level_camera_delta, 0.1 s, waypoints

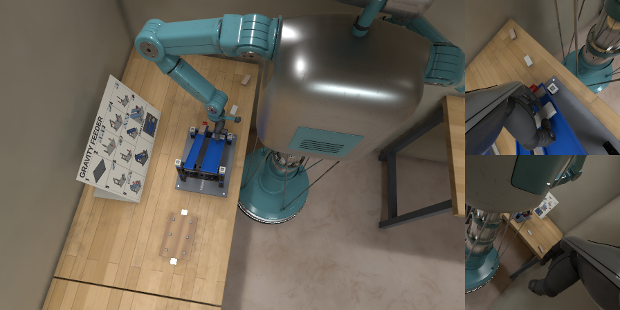R 505 969 798, 0 100 0, -100 0 0, 21, tips 15 22 125, 15 73 125, 6 43 74. L -4 1158 518, -10 80 -60, -12 -60 -79, 11, tips 17 -27 106, 18 -64 107, 6 -44 69. Base. Camera 1282, 4 93 36, 100 -5 0

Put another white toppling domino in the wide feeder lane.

R500500500500500500501t500500500i500500500m500500500 L500502500500500500499t500500500i500502499m500500499 B500500500
